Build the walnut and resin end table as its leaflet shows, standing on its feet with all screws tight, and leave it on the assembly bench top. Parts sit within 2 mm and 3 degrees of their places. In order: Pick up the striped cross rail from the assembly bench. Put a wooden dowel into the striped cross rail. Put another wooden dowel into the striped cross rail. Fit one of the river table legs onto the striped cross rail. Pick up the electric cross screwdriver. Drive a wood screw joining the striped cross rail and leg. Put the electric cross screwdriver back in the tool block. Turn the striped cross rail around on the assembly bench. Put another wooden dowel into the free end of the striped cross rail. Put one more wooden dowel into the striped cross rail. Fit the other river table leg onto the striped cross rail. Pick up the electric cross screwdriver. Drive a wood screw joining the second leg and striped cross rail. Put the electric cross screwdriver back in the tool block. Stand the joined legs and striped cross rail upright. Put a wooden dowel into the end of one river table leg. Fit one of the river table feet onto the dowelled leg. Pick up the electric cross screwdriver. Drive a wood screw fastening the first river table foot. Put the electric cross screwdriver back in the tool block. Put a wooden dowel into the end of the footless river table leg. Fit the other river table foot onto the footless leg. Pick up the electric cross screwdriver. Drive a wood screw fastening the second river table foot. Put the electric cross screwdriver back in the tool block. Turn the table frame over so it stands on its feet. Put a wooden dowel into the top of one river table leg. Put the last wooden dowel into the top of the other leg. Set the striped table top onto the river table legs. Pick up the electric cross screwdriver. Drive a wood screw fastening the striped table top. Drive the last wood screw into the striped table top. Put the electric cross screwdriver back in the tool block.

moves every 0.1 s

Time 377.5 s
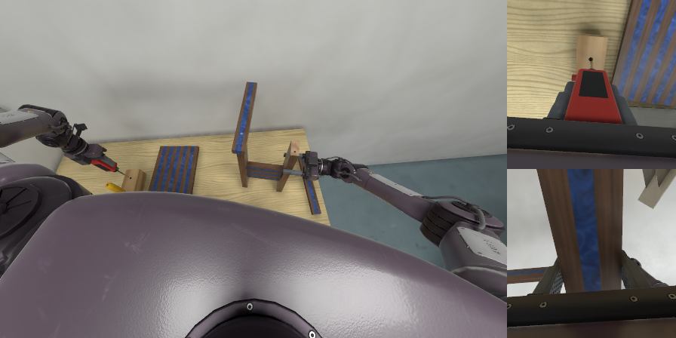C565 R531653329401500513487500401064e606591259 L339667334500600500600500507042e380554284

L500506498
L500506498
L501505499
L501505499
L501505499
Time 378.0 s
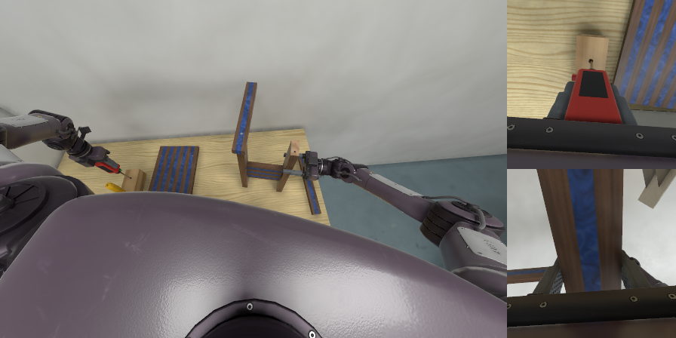C565 R531653329401500513487500401064e606591259 L339672334500600500600500507042e381556286

L501504499
hold
L501499498
hold
hold
L501504499
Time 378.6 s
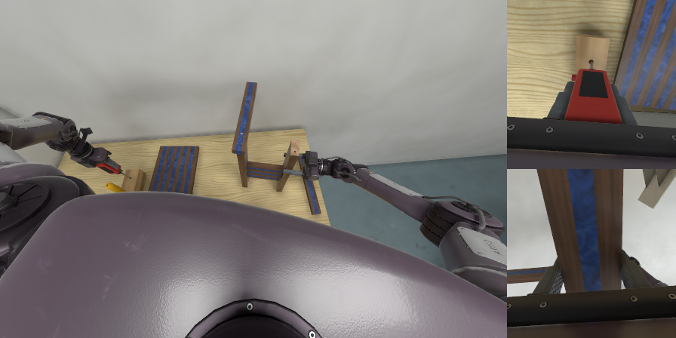C565 R531653329401500513487500401064e606591259 L339673334500600500600500507042e382557287

L501511499
L501516499
L501518499
L502517498
L502514498
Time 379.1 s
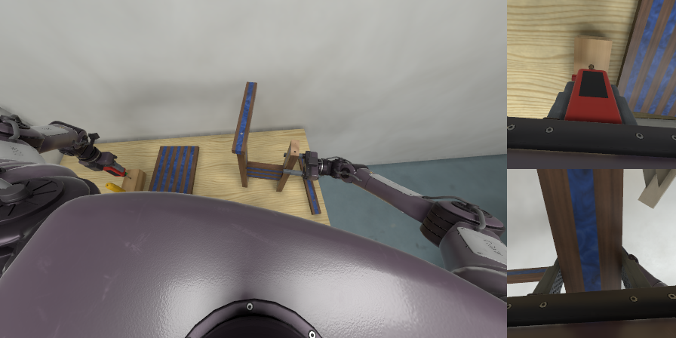C565 R531653329401500513487500401064e606591258 L339683334500600500600500507042e385564291

L501510498
L501506498
L501502498
hold
hold
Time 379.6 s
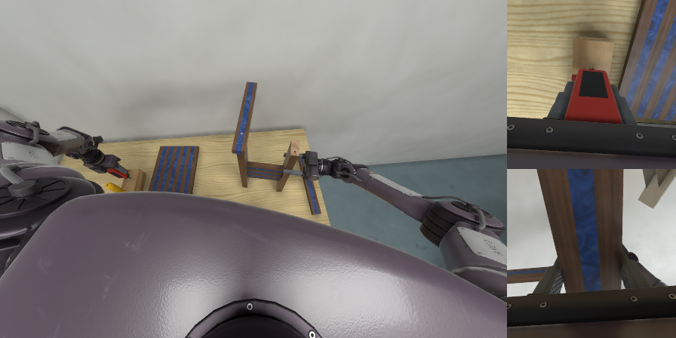C565 R531653329401500513487500401064e606591258 L339687334500600500600500507042e387569292

hold
L501498498500500500520
hold
hold
hold
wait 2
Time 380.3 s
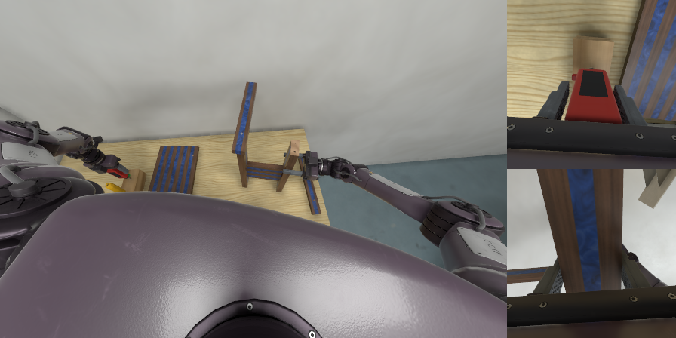C565 R531653330401500513487500401064e605591259 L339686334500600500600500507062e387569292

L501499499
hold
hold
hold
L501479499
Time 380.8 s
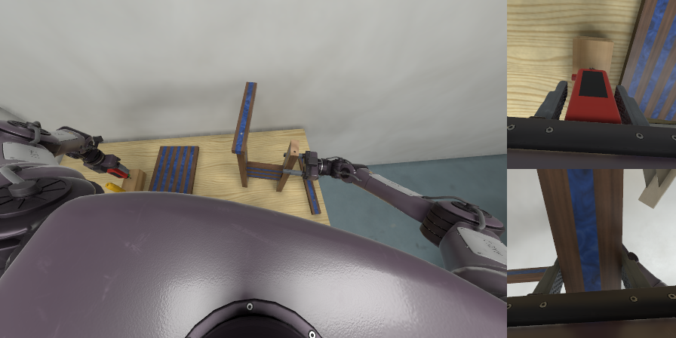C565 R531653330401500513487500401064e605591259 L339686334500600499600500507062e387569292

L501458499
L500445497
L503442495500500499460
L517447491500500495460
L535458487500500491460
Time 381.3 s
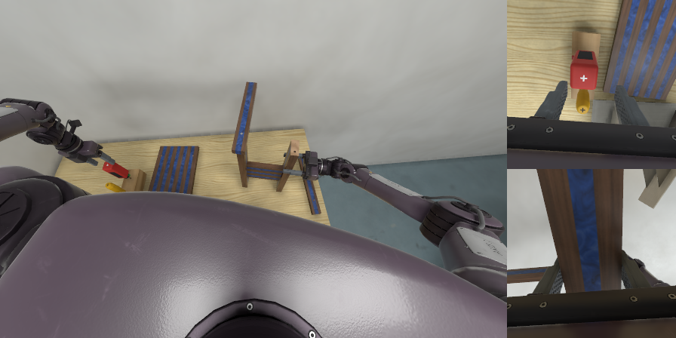C565 R531653330401500513487500401064e605592259 L344658332504600501600496507060e377551278

L549474483500500488500
L559488480501500485467
L564494479501500484500
L564494480501500483500
L565495482501500483500
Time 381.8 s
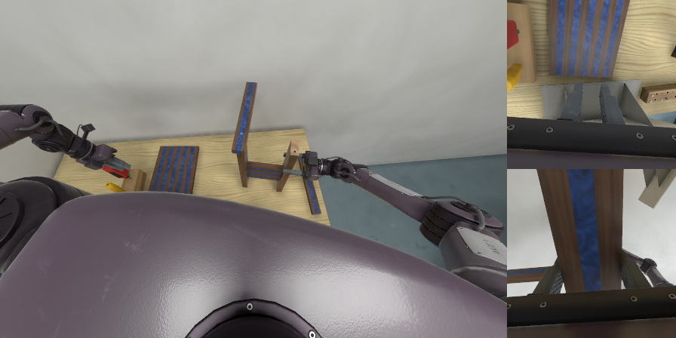C565 R531653330401499513487500401064e605592259 L376652322531595503595469507020e372549258

L566497485501500483500
L565500488501500486500
L565502490501500490500e500504492
L564504494e500506499
L562506498500499498500
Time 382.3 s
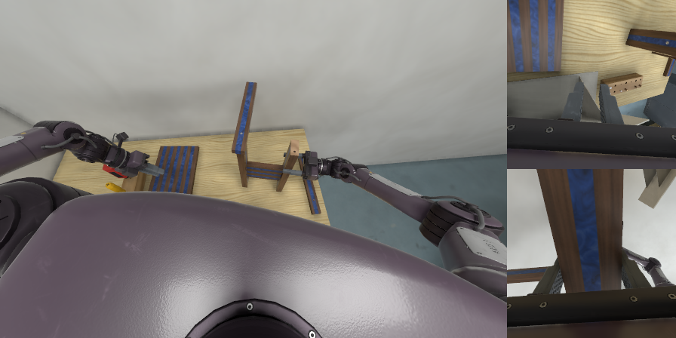C565 R531653330401500513487500401064e605592259 L412654318547588504588453506020e372550252

L561509499
L561511498e501495531
L560511494e503496536
L559511489500500501500e505500536
L557511485500500505500
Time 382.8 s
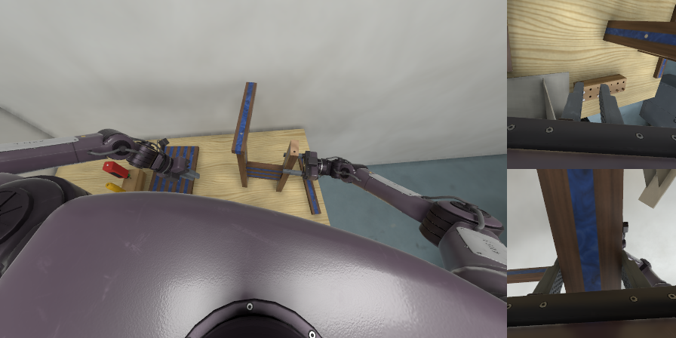C565 R530653330401499513487500401064e605592259 L445660315546589503589454507020e373549267

L555512481500500509500
L554512479500500511500
L553513477499500512500
L552513476499500512500
L551512475499500511500
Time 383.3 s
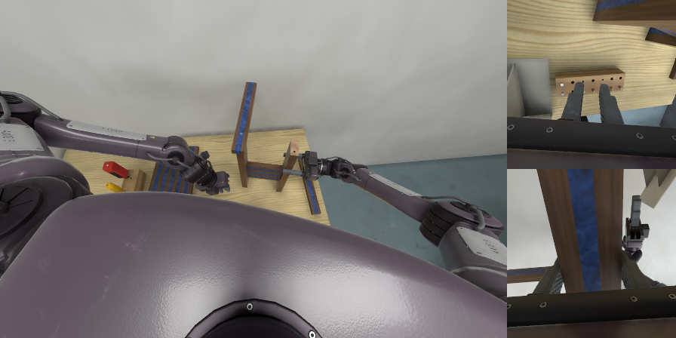C565 R530653330401499513487500401064e605592259 L474668304526597502596474507020e389558298

L551512473499500510500
L552512473500500510500
L553512473500500511500e591530537
L552513474499500511500
L548521476499500510500
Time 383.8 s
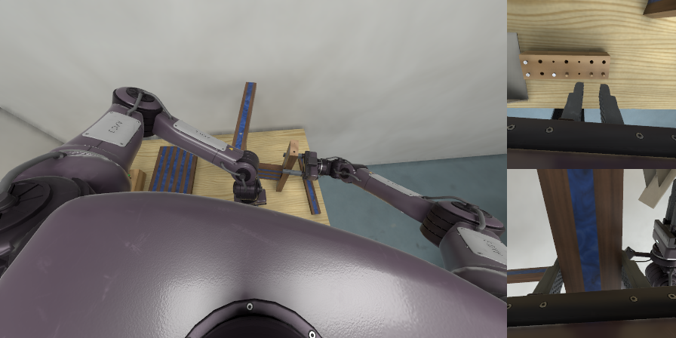C565 R530653329401500513487500401064e604591258 L502675290506600500600494507020e432574320

L540531478499500508500
L524540486500500505500
L509544494
L501536498
L499524499
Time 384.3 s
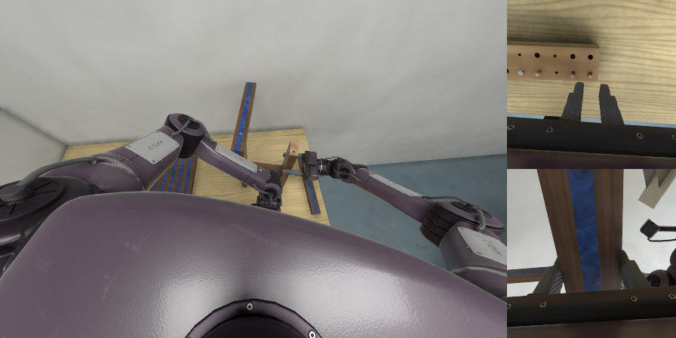C565 R530653330401500513487500401064e605591259 L512696285499600500600501507020e454588314

L499514500
L499508499
L499503499
L498501499
hold
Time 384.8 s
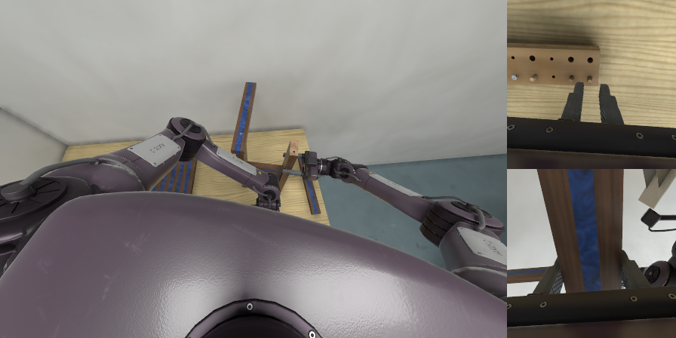C565 R530653330401500513487500401064e605591259 L511699285500600500600500507020e454590313

hold
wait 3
L498500500
L497500500
hold
hold
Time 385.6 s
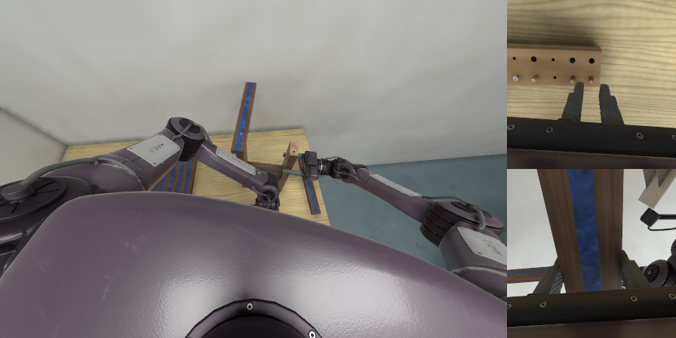C565 R530653330401500513487500401064e605591259 L511700285500600500600500507020e453590313

L499505498
L498510497
L498514497e505504497
L498515498
L499514499
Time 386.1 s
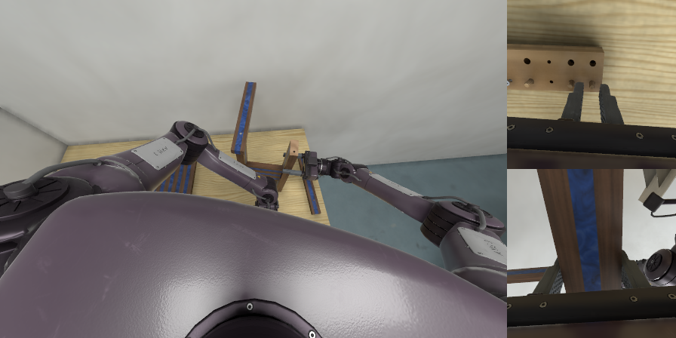C565 R530652330401500513487500401064e605591259 L510706284499600500600501507020e455592311

L499512499
L499510499
L499507499
L499504499
L499501499
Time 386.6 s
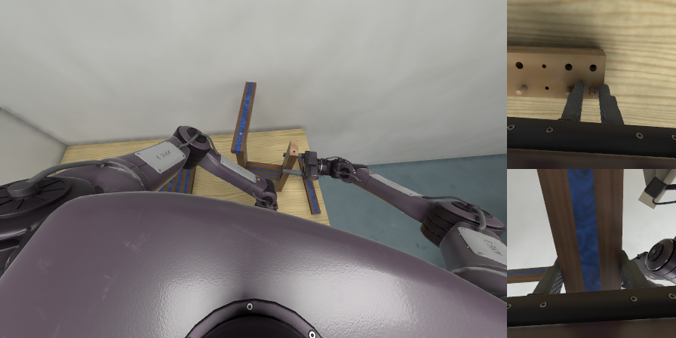C565 R530653330401500513487500401064e605591259 L511710284500600500600500507020e456594309

hold
L499499499500500500480
hold
hold
hold
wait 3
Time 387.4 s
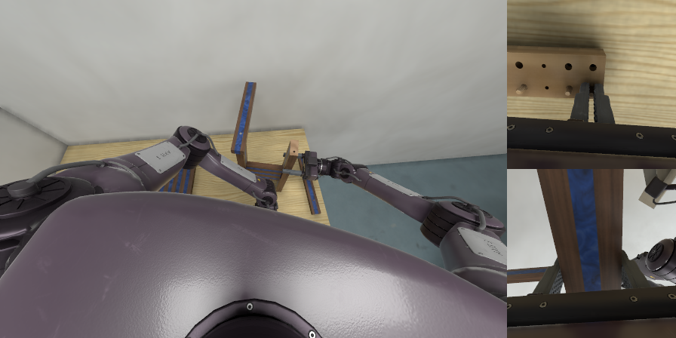C565 R530653330401500513487500401064e605591259 L511710284499600500600501507006e456595309

L499498500
L499496500
L499494499
L499493499
L499492500
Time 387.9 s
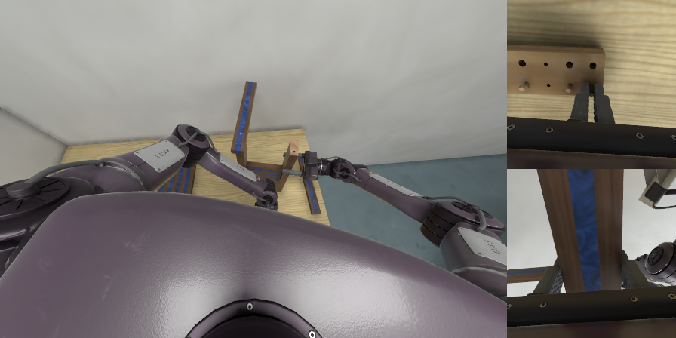C565 R530653330401500513487500401064e605591258 L511708284499600500600501507006e456594310

L499491499
L499491499
L499492499
hold
L498498500
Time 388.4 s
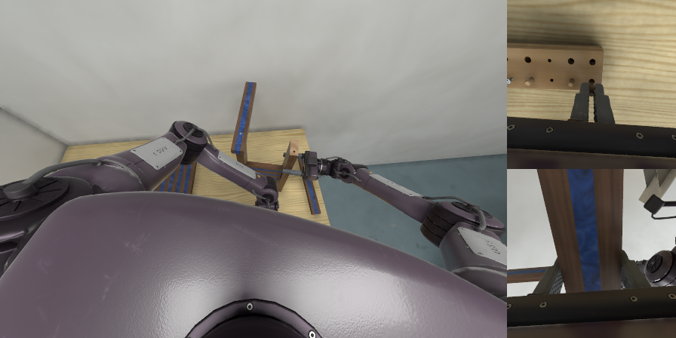C565 R530653330401500513487500401064e605591258 L511704284500600500600500507006e455592311

hold
hold
L499480498
L499459498
L499445499e493476516
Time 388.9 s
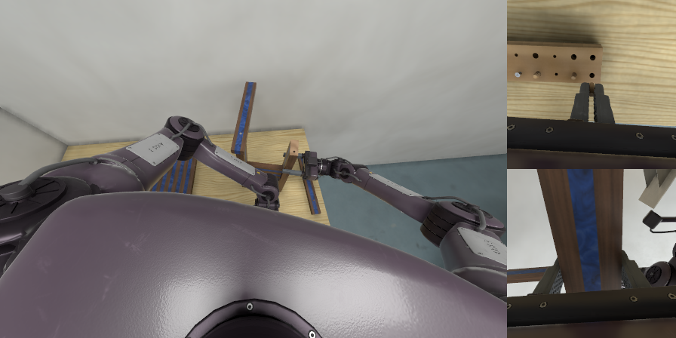C565 R530653330401500513487500401064e605592258 L510695284500600500600500507006e452589314

L500439500e496472517
L502437503500500500500e498471516
L504437506500500499500e505458518
L509438510500500497500e509443520
L513440513500500496500e508439516
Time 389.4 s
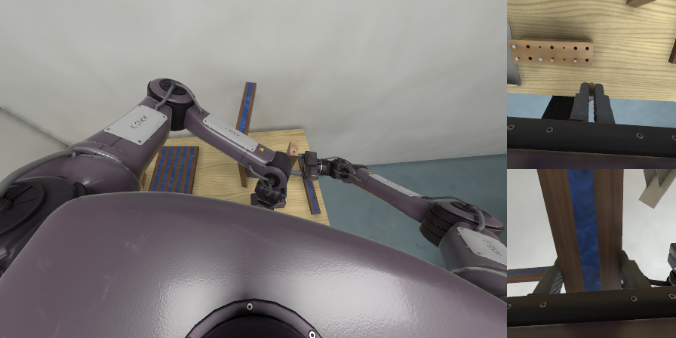C565 R530653330401500513487500401064e605592259 L513662287503600501600497508006e453568324

L515441517500500495500e497446511
L515442521500500494500e490449506
L513444525500500496500e490451502
L512446529500500498500e490457499
L512448534e491457496
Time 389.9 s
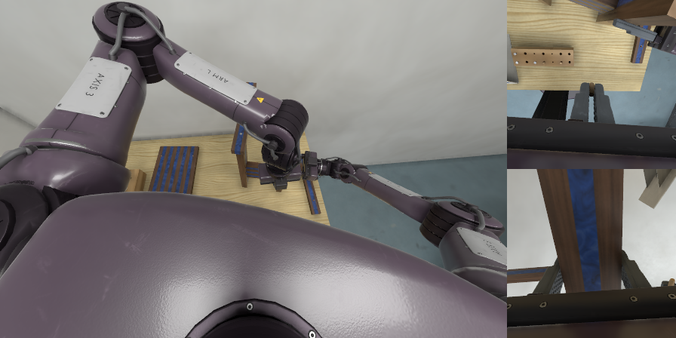C565 R530653330401500513487500401064e605592259 L521631300511599501599489508006e450540327

L512451537e495453492
L516454539500500503500e510454488
L519461538499500506500e526458484
L521477535499500507500e536473486
L519495528500500507500
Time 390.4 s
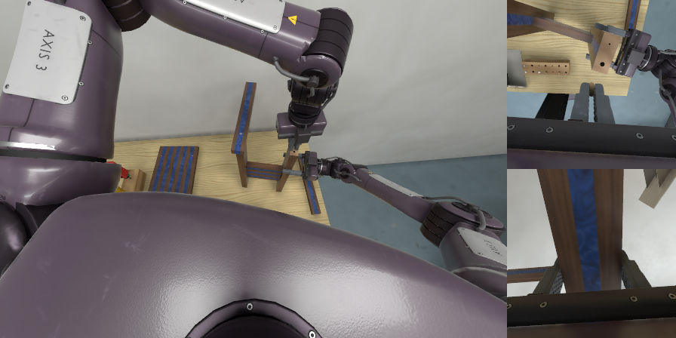C565 R530653329401499513487500401064e605592258 L531609321504600499600497508006e457517320

L510509515
L502516504
L496514499
L496508499
L498503499
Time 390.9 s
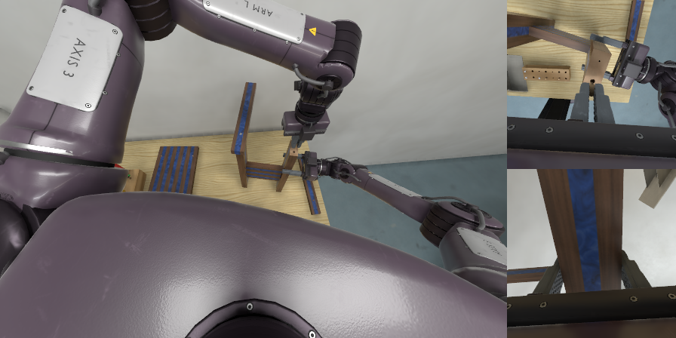C565 R530653329401500513487500401064e605592258 L534615325500600500600500508006e463521320

L499501499
hold
L499500499
hold
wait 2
L498499498
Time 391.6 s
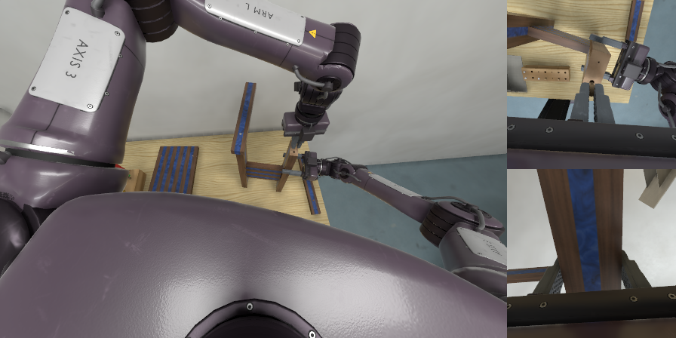C565 R530653329401500513487500401064e604592258 L534616325500600500600500508006e464521320

hold
L499501497
L499504496
L499505496
L499505498
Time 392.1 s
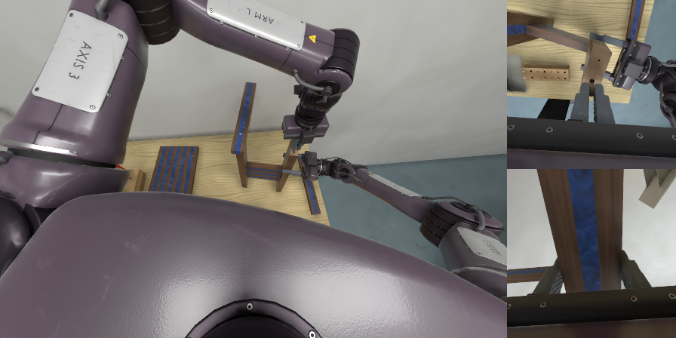C565 R530653329401500513487500401064e604592258 L534618324500600500600500508006e464522320

L499504499
L498504499
L498504499
L498504499
L498504499
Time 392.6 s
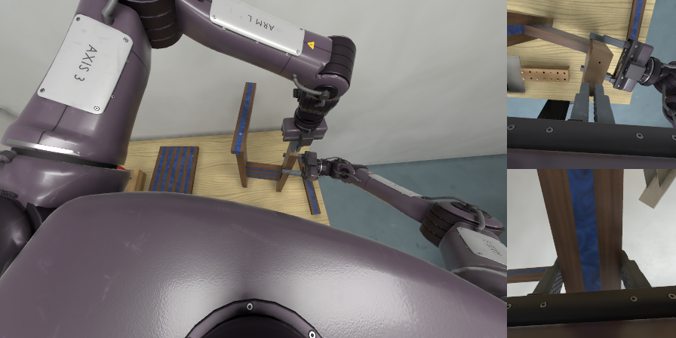C565 R530653329401500513487500401064e604592258 L534620324500600500600500508006e464523321

L499503499
L498502499
hold
hold
L498504499
L498506499
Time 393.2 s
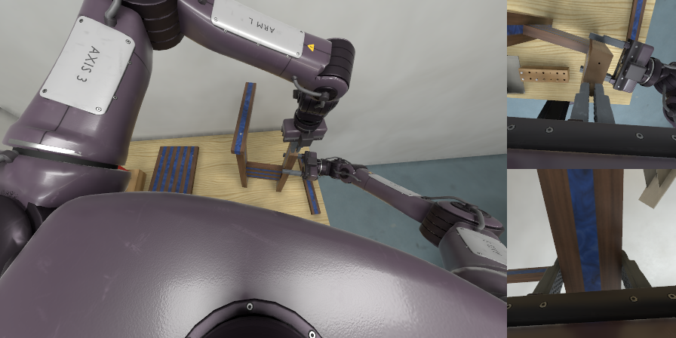C565 R530653330401500513487500401064e604592259 L534621325500600500600500508006e465524321

L498507499
L498507499
L498505499
L498503499500500500514
L498503499500500500508
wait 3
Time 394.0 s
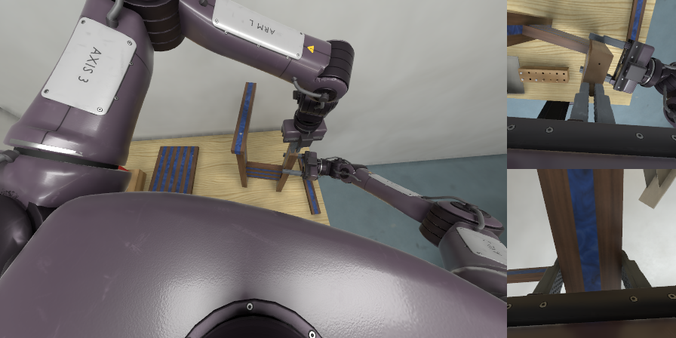C565 R530653330401500513487500401064e604592259 L534622325500600500600500508013e465525321

hold
L498497498
L498491498
L499486499
L499487499
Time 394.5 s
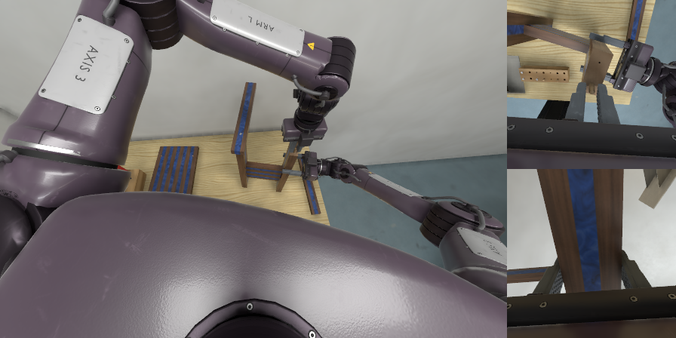C565 R530653329401500513487500401064e605592258 L534619324500600500600500508014e464523321

L498491499
hold
hold
L499499499500500500486
hold
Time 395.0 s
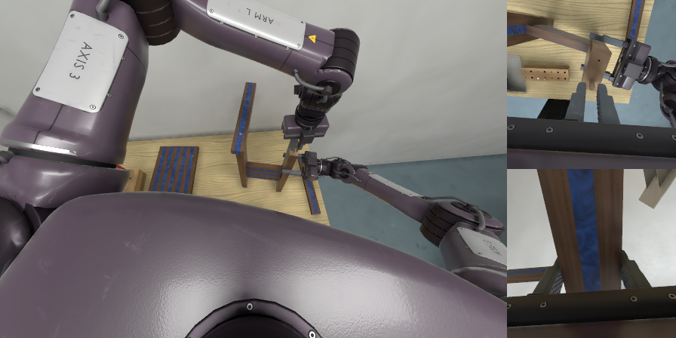C565 R530653329401500513487500401064e604592258 L534617325500600500600500508014e464522320

hold
hold
hold
hold
L498500499
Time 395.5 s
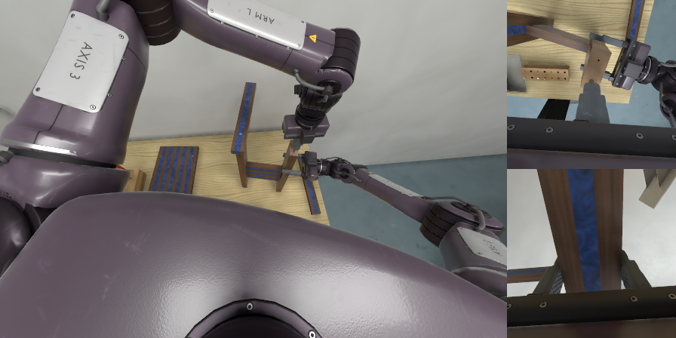C565 R530653329401500513487500401064e604592258 L534617325500600500600500508000e464522320

L498504499
L498508498
L499510498
L499513498
L499515499
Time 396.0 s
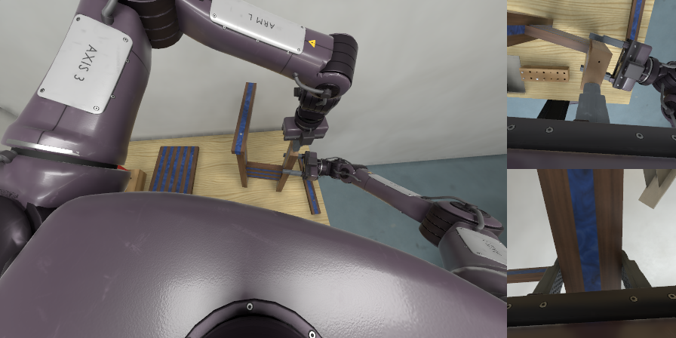C565 R530653330401500513487500401064e605592259 L535619325500600500600500508000e465524321

L499516499
L498515499
L498514499
hold
hold
L498508498
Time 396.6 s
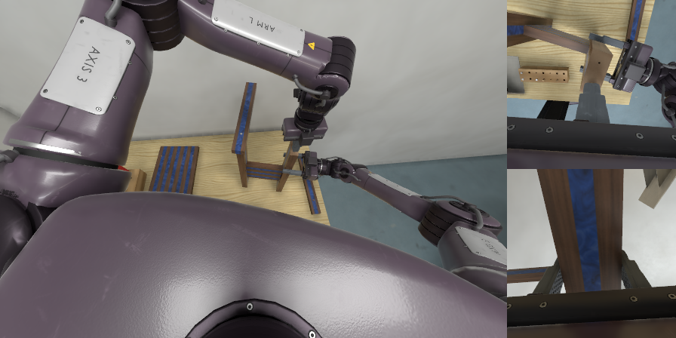C565 R530653330401500513487500401064e605592260 L535620325500600500600500508000e465524322

L498502498e502497498
L498496498e501495498
R499499498500499500526 L498491498
L498492499
L498496499
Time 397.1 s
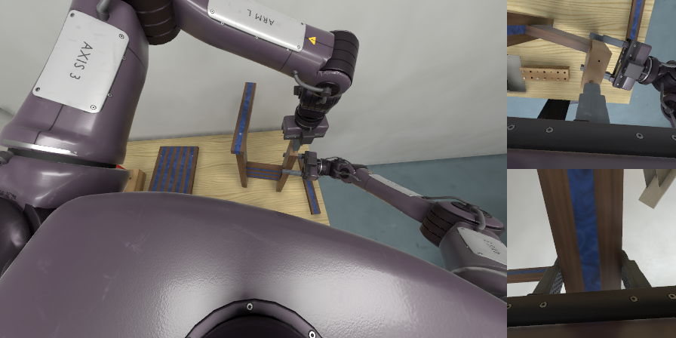C565 R530653329401500513487500401064e605592258 L534618325500600500600500508000e464522320

hold
hold
hold
L498500499
hold
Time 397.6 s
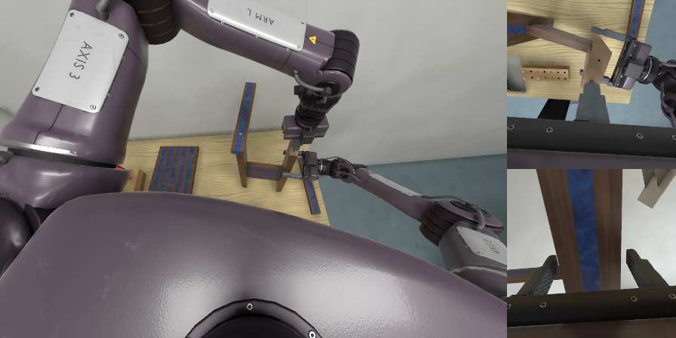C565 R530653329401499512488500401090e604591259 L534618324500600500600500508000e464522320

hold
hold
hold
R515488497 L496481499
R532478494501500499482 L490464500500501499500
R540478490504499495500 L473466500499503493500
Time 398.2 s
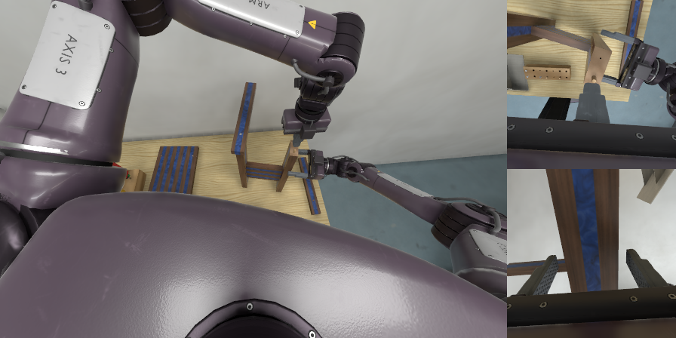C565 R537648328401500512488500401090e609588256 L533610325501600500600499507000e461518319

R538486487509497490500 L454477500497506487500
R527503487516495482500 L442486503496507484500
R516520487522493475500 L439493505496507483500e408514486
R514527486525492472500 L441500505497506483500
R516528485525491472500 L444506503498506484500
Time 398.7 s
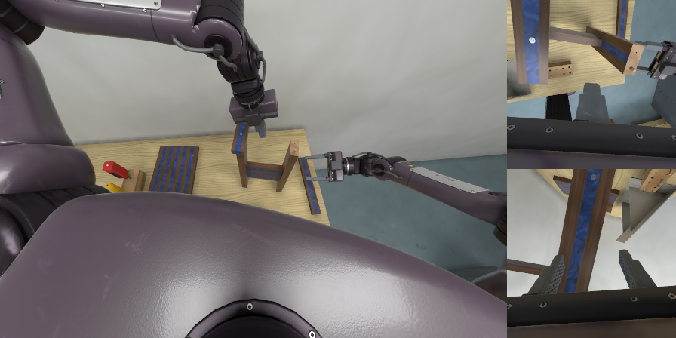C565 R552652321406533508504534406072e620570255 L505603327529595493596471496000e413522314

R518529483523488473500 L446512501498506485500
R518529483521484473500 L448516501498506484500
R518528484519482472500e500487506 L449522502499506484500
R517527485518480472500e500495502 L450526503499506484500
R517527484517478473500e500500500 L453526504500505485500
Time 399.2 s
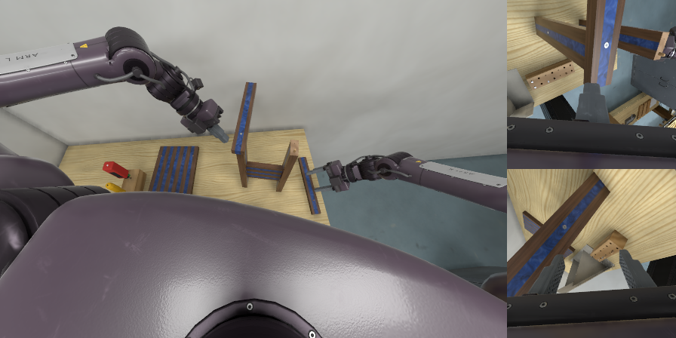C565 R562669313432574505553553434072e622560257 L476613329555582485581443487000e382542289

R518527486517478473500e499500502 L459524503500504486500
R520527484512475474500e495502508 L469519501500504489500
R521525483507473474500e490502518 L479513500500503493500
R520525484505472474500e488506519 L489507499500501497500
R519525485505472475500e488516514
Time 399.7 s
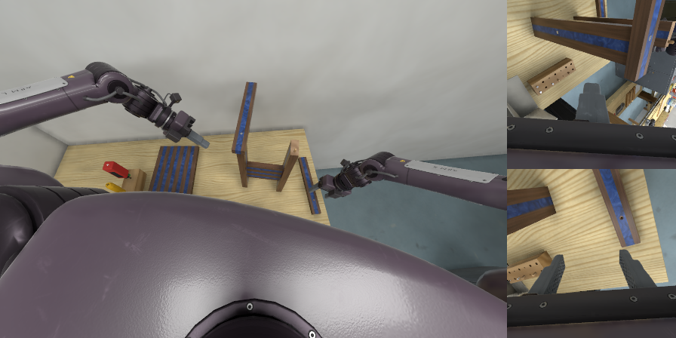C565 R573683305475597499595525482072e619561262 L461623330568571482569429483000e377547279

R516527487504477478500e487519512
R513529490503483483500e486521511
R507528495502490491500e487523507
R502526498
R500516499
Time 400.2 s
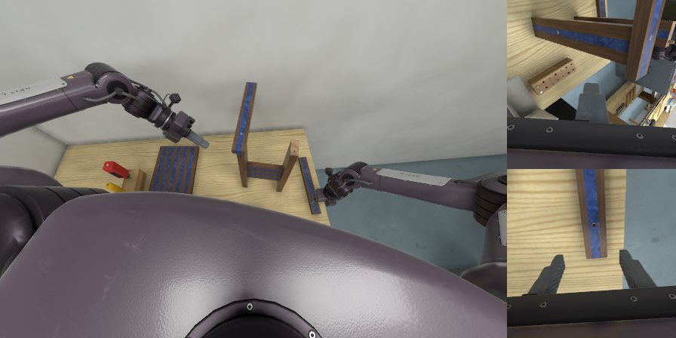C565 R578698301500600500600500510072e613572266 L461623330568571482569430483000e377547279

hold
hold
hold
hold
hold
R502500500 L502499499
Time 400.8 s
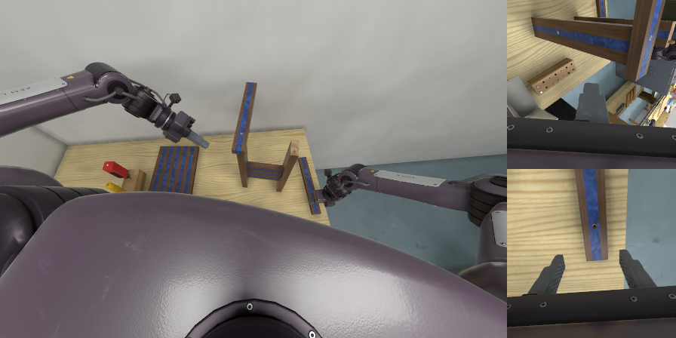C565 R578700301500600501600500509072e613573266 L461623330568571482569430483000e377547279

hold
L502499498
hold
hold
R502507500
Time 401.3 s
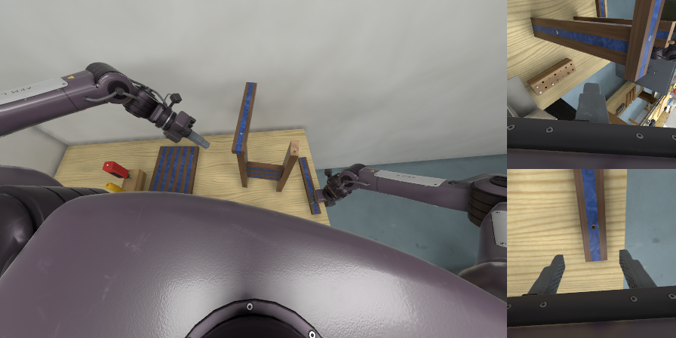C565 R578700302500600501600500509072e613573266 L461623330568571482569430483000e377547279

R504516501
R504522501499499500500
R502524501
R501525499
R501525498
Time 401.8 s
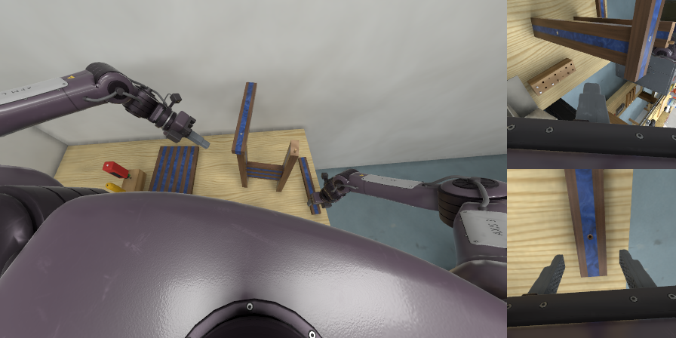C565 R580713302500600499599500510072e607581268 L461623330568571482569430483000e377547279

R501523499
R500519499
R500515499
R500511499
R501506500
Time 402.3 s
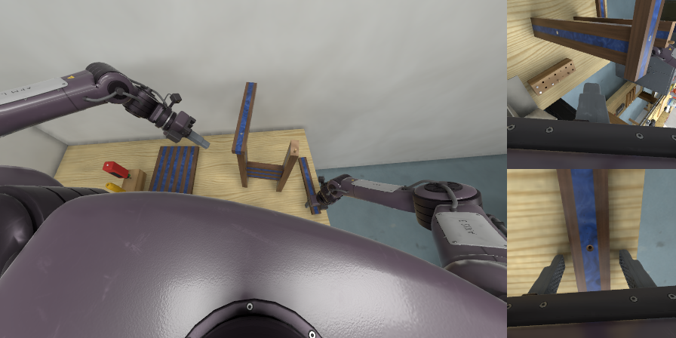C565 R580722302500600499599500510072e600588268 L461623330568571482569430483000e377547279

hold
R500499499
R500499499501500500460
R501499499501500500460
R501499499500500500460
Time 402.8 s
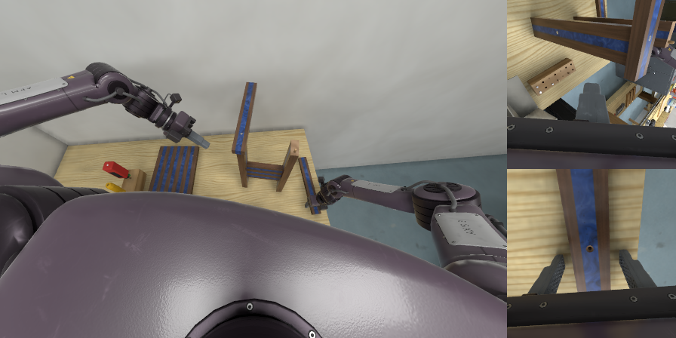C565 R580722302500600500599500510072e600588268 L461623330568571482569430483000e377547279

hold
hold
hold
hold
hold
R500500498500500500460
